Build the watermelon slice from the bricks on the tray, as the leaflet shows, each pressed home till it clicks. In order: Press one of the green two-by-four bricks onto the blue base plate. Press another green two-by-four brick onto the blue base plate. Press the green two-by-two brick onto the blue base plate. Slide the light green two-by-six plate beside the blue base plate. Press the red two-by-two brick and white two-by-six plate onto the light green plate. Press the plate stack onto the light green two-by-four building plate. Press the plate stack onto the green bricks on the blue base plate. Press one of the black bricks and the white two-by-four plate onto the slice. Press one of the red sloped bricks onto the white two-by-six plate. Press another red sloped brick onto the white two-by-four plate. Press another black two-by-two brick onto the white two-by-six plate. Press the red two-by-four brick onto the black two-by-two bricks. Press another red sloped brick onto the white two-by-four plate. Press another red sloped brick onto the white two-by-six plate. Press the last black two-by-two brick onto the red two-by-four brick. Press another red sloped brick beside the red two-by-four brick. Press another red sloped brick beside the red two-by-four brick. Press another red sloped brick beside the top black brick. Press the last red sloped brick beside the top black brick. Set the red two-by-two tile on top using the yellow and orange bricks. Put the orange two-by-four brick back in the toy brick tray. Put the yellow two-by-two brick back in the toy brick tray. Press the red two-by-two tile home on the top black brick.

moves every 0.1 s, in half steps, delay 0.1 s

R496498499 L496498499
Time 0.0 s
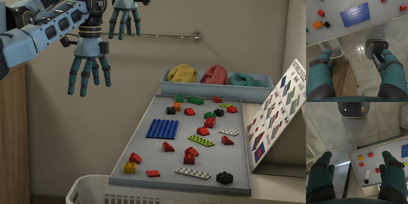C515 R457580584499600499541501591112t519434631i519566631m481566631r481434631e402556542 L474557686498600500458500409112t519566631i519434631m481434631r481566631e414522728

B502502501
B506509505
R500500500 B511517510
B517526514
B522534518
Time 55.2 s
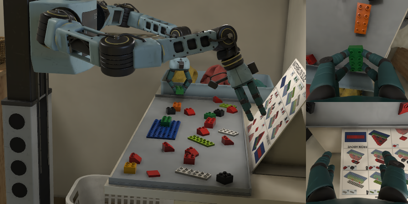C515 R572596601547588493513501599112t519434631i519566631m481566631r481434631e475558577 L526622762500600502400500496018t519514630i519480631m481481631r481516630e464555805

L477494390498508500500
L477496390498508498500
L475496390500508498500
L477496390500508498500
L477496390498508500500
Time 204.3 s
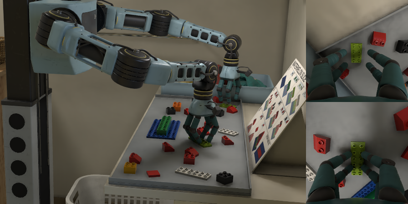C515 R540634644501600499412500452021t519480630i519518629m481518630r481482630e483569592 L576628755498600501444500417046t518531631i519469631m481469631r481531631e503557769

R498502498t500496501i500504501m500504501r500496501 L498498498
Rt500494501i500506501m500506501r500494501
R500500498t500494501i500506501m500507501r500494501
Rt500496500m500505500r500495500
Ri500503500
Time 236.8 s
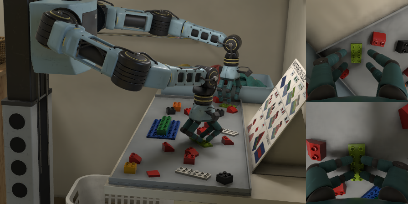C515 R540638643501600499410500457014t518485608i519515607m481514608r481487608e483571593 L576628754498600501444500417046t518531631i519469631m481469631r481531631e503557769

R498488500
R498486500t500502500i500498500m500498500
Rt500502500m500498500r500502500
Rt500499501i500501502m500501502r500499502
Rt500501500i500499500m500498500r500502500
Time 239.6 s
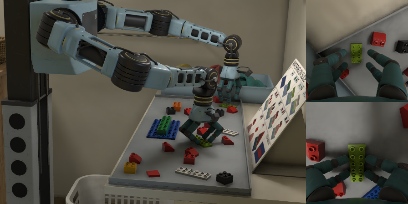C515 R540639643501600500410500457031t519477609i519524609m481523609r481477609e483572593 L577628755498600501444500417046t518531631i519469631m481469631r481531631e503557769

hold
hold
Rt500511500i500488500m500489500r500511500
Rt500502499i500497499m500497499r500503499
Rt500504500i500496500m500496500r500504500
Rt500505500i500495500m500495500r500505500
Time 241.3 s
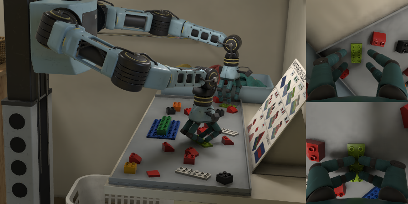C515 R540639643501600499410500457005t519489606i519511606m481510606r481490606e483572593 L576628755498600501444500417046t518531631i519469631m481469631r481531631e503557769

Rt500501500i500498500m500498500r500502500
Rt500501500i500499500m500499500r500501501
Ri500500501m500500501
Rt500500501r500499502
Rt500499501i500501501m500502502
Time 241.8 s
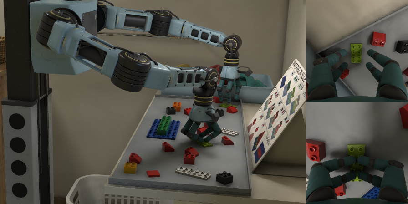C515 R540639643501600500409501457003t519490607i519509607m481509606r481491606e483571593 L576628754498600501444500417046t518531631i519469631m481469631r481531631e503557769

Rr500498502
Rt500499501i500502501
Rt500499501
Rm500501501
R498498498r500499501
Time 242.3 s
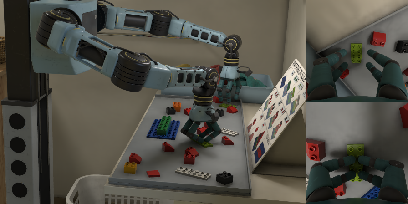C515 R540639643501600500410500457005t519489608i519510608m481510608r481490608e483571593 L576628755498600501444500417046t518531631i519469631m481469631r481531631e503557769

R498494498
R498488498
R500482498
R500484498
hold
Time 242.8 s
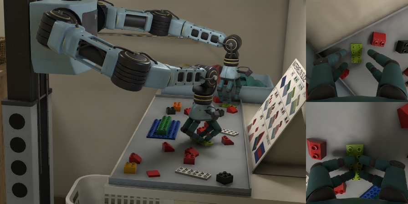C515 R540638643501600500410500457006t519489609i519511608m481511609r481489609e483571592 L576628754498600501444500417046t518531631i519469631m481469631r481531631e503557769

R498496498
Rt500499500
hold
hold
hold
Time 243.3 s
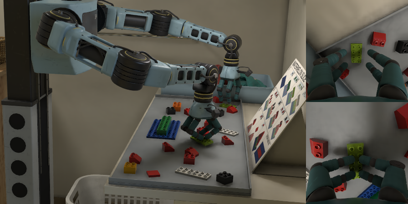C515 R540636643501600500410500457007t519488609i519512609m481511609r481489608e483570592 L577628755498600501444500417046t518531631i519469631m481469631r481531631e503557769

hold
R498494500
R498488500
R498484500
R498482498
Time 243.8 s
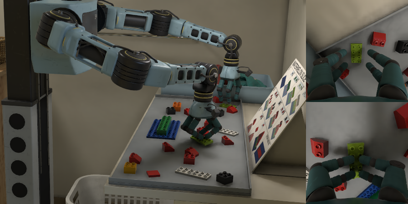C515 R540636643501600500410500457007t519488609i519511608m481511609r481489608e483570592 L577628755498600501444500417046t518531631i519469631m481469631r481531631e503557769

R498486498i500501500m500501500
Rr500499500
hold
hold
hold
hold
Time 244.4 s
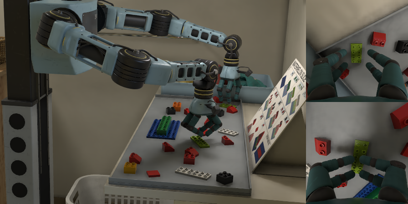C515 R540633643501600500410500457008t519488609i519512609m481512609r481488609e483569592 L577628755498600501444500417046t518531631i519469631m481469631r481531631e503557769

hold
R493484505e504488499
R489470511
R486458516
R486458516
R489468511
hold
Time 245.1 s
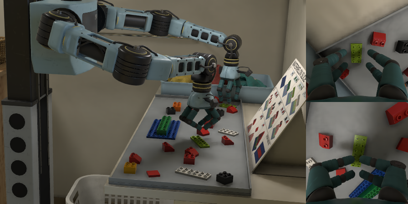C515 R538628646501600500410501457008t519488609i519512609m481512609r481488609e484566591 L576628755498600501444500417046t518531631i519469631m481469631r481531631e503557769

hold
hold
hold
Rt500498503i500502503m500502503r500498503
Rt500487514i500512514m500512514r500487514
Rt500469522i500532523m500532523r500467523
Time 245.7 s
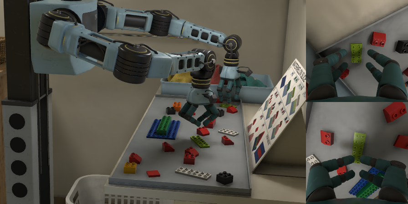C515 R538626646501600500410500457010t519487610i519513610m481513610r481487610e484566591 L577628755498600501444500417046t518531631i519469631m481469631r481531631e503557769

Rt500456519i500546520m500546520r500454520
Rt500461510i500543511m500543511r500457511
Ri500528502m500528502r500472502
Rr500487499
Rt500494499i500506499m500506499r500494499
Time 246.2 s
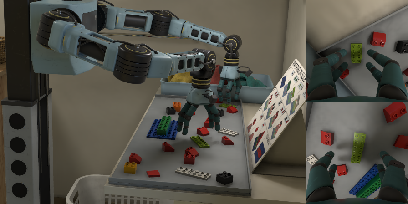C515 R538626646501600500410500457108t518438632i519562632m481562632r481438632e484566591 L577628755498600501444500417046t518531631i519469631m481469631r481531631e503557769

Rm500503499
R498498498500512500500t500510500i500489500m500489500r500511500
R498498500500532500500t500511500i500488500m500489500
R498500500500562500500t500511500m500489500
R498500500500592500500t500509499i500490499m500491499r500510499
R498500498500616500500t500510499i500490499m500490499r500510499
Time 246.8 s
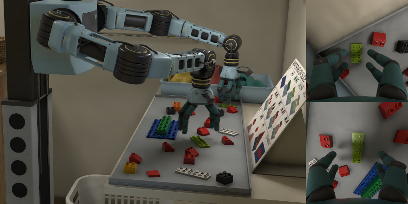C515 R538626646501600499404500472093t518445632i519555632m481555632r481445632e484566591 L576628755498600501444500417046t518531631i519469631m481469631r481531631e503557769

R498500498500628500500t500510500i500489500m500490500r500511500
R498498498500634498500t500511500i500488500m500489500r500511500e498508502
R498498498500636500500t500512500i500488500m500488500r500512500
R496500499500636500500t500511500i500488500m500489500r500511500
R498500498500636500500t500512500i500488500m500489500r500512500
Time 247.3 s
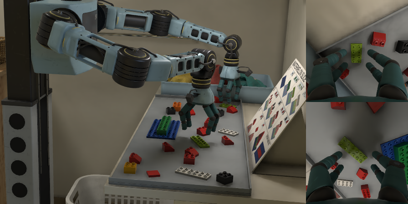C515 R538626646500600499419501558063t518461631i519540631m481541631r481459631e483569591 L577628755498600501444500417046t518531631i519469631m481469631r481531631e503557769

R498498500500636500500t500512500i500488500m500488500r500512500
R498500500500638500500t500512500i500488500m500488500r500512500
R498498498500638500500t500506500i500493500m500488500r500511500e499512504
R498500498500638498500t500504500i500495500m500494500r500506500
R498500498500636500500t500502499m500497499r500502499
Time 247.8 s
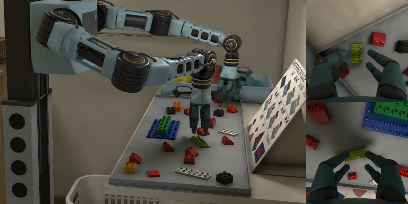C515 R538626645499600499504501600031t518477631i519524631m481525632r481475631e483572592 L576628755498600501444500417046t518531631i519469631m481469631r481531631e503557769

R498500498500634500500t500503499i500497499m500499499r500501499
R498498498500624500500t500501500i500498500m500498500r500501500
R498500498500612500500i500498500
R498500498500590498500
R498500498500568498500
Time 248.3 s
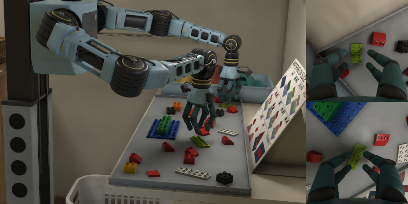C515 R537626645499600500583501556025t518480631i519521631m481521631r481479631e482575593 L577628755498600501444500417046t518531631i519469631m481469631r481531631e503557769

R498504500500542498500e498502502
R498514500500522500500
R498524500
R496528499
R496524499
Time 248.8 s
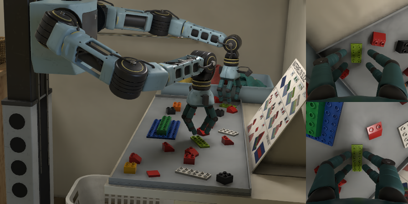C515 R537628645499600500596501527025t518479631i519521631m481521631r481479631e481577594 L576628755498600501444500417046t518531631i519469631m481469631r481531631e503557769

hold
hold
hold
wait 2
R498508502
R499516506
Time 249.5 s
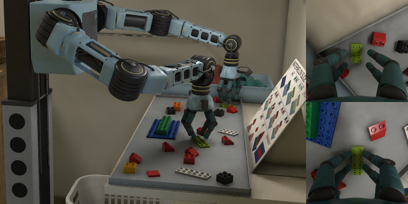C515 R537631645499600500596501527025t518479631i519521631m481521631r481479631e481578594 L577628755498600501444500417046t518531631i519469631m481469631r481531631e503557769

R499520506
R499518504
R496512501
R496508501
hold
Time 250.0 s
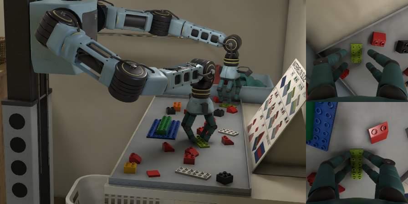C515 R537634646499600500596501527025t518479631i519521631m481521631r481479631e481579595 L576628755498600501444500417046t518531631i519469631m481469631r481531631e503557769

hold
hold
R499504496500508500500
R499504494500516500500
R501504490500528500500r500501500
R502504486500536500500
